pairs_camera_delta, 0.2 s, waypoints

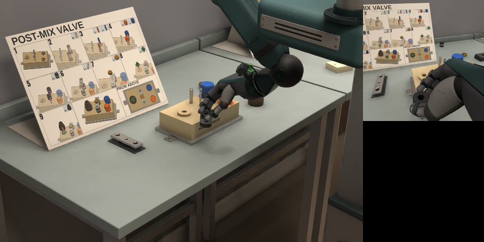R 62 -18 1497, -66 73 16, -25 -42 87, 23, tips 15 28 124, 21 65 125, 4 67 125. Base. Camera 731, 1 -90 -43

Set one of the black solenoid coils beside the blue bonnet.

position x=-9 y=-45 z=+28 rotation rx=-0.1 ry=+5.0 rz=+2.4 grip=-15 thumb thumb_x=+1 thumb_y=+13 thumb_z=-3 index index_x=+0 index_y=-7 index_z=-2 middle middle_x=+0 middle_y=-6 middle_z=-2 | base forward=+0 left=+0 turn_left=+0.0
